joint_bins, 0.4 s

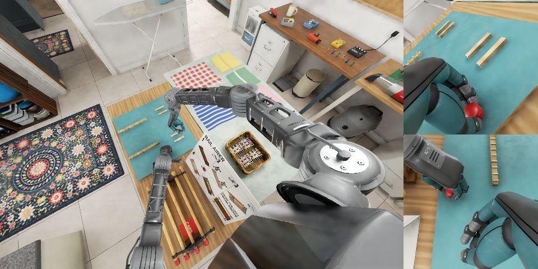R joints 62 32 -84 55 95 -74 -26, 535 -240 1001, -59 -19 -79, 47 71 -52, 5, tips 15 37 124, 24 57 125, 6 57 125, -10 40 66. L joints 26 -1 -55 61 7 -43 24, 515 -93 888, 0 0 -100, -85 52 0, 15, tips 15 -33 124, 24 -63 125, 6 -62 125, -10 -41 60. Torso joints 592. Base. Camera 200 -45 1733, 28 -31 -91, -74 -67 0

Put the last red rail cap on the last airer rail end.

128 128 128 128 128 128 128 14 128 128 128 128 128 128 128 128 128 128 128 128 119 156 111 195 109 99 124 0 128 128 128 128 128 128 128 128 128 128 127 126 128 128 128 128
